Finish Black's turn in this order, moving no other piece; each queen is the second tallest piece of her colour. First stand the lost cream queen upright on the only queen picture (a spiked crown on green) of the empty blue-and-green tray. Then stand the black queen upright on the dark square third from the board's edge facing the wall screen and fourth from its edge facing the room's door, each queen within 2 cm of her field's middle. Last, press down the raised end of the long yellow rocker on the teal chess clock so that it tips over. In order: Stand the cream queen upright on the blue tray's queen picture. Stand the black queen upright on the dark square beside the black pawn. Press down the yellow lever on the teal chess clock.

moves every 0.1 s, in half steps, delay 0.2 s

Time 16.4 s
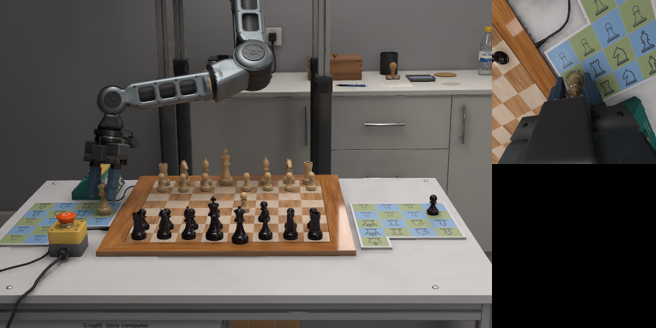C516 R415646683488595471407500538038e506578730

R507422498e516470480
R523424487e526466480
R540438475500498500500e536472487
R563458463499496502500e548482497
R581476449497494500500e557486505
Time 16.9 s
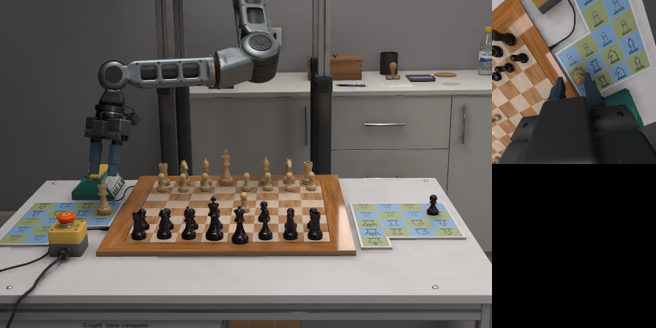C516 R420631681488595470407500537038e512571726

R592490442497492500500e559490509
R592496442497490500500e555492511
R593496444497490500500e550494511
R593496444497490500500e548492513
R593496444497488500500e544490512
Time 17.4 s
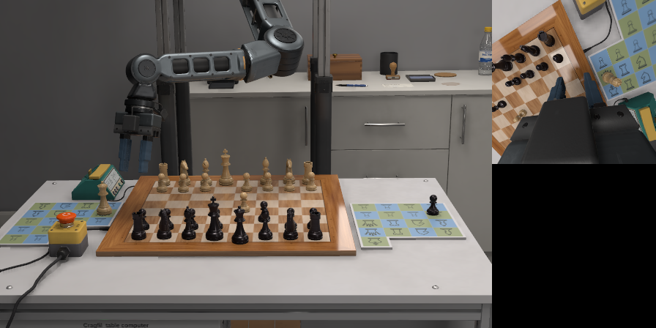C516 R442628666490594468405500530038e527568728

R590496444497488500500e540490511
R590496444497488500500e535490510
R592496442497490500500e531490509
R593496444497490500500e529490508
R593496444497490500500e523488506
